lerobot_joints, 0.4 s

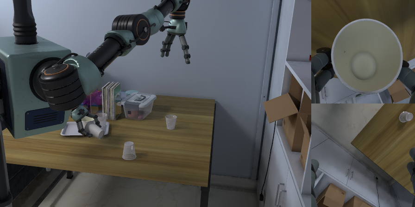R joints 107 -23 8 7 -114 -66, 623 9 564, 0 0 -100, 0 100 0, 126, tips 0 -75 146, 12 74 147, -12 74 147. L joints -8 53 77 -87 54 -16, 472 483 101, 47 -41 -78, 88 30 37, 56, tips 0 40 146, 12 -34 146, -12 -33 147. Torso joints 785. Camera -225 -1078 851, 54 77 -33, 82 -56 2
{"right_j1.pos": 107.0, "right_j2.pos": -22.5, "right_j3.pos": 8.3, "right_j4.pos": 7.0, "right_j5.pos": -113.9, "right_j6.pos": -65.5, "right_grip.pos": 100, "right_thumb_x.pos": 0.0, "right_thumb_y.pos": -74.9, "right_thumb_z.pos": 145.6, "right_index_x.pos": 11.5, "right_index_y.pos": 73.6, "right_index_z.pos": 146.7, "right_middle_x.pos": -11.5, "right_middle_y.pos": 73.6, "right_middle_z.pos": 146.7, "left_j1.pos": -8.4, "left_j2.pos": 53.4, "left_j3.pos": 76.6, "left_j4.pos": -87.0, "left_j5.pos": 54.0, "left_j6.pos": -15.8, "left_grip.pos": 45, "left_thumb_x.pos": 0.0, "left_thumb_y.pos": 40.4, "left_thumb_z.pos": 145.5, "left_index_x.pos": 11.5, "left_index_y.pos": -33.5, "left_index_z.pos": 146.4, "left_middle_x.pos": -11.5, "left_middle_y.pos": -32.5, "left_middle_z.pos": 146.7, "t1.pos": 785.1}

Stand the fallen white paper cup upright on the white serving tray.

{"right_j1.pos": 106.8, "right_j2.pos": -22.5, "right_j3.pos": 8.7, "right_j4.pos": 6.9, "right_j5.pos": -114.1, "right_j6.pos": -65.5, "right_grip.pos": 100, "right_thumb_x.pos": 0.0, "right_thumb_y.pos": -74.9, "right_thumb_z.pos": 145.6, "right_index_x.pos": 11.5, "right_index_y.pos": 73.6, "right_index_z.pos": 146.8, "right_middle_x.pos": -11.5, "right_middle_y.pos": 73.6, "right_middle_z.pos": 146.8, "left_j1.pos": -14.3, "left_j2.pos": 57.8, "left_j3.pos": 79.7, "left_j4.pos": -82.6, "left_j5.pos": 47.5, "left_j6.pos": -25.8, "left_grip.pos": 33, "left_thumb_x.pos": 0.0, "left_thumb_y.pos": 36.5, "left_thumb_z.pos": 145.3, "left_index_x.pos": 11.5, "left_index_y.pos": -29.7, "left_index_z.pos": 146.1, "left_middle_x.pos": -11.5, "left_middle_y.pos": -30.1, "left_middle_z.pos": 146.0, "t1.pos": 785.1}
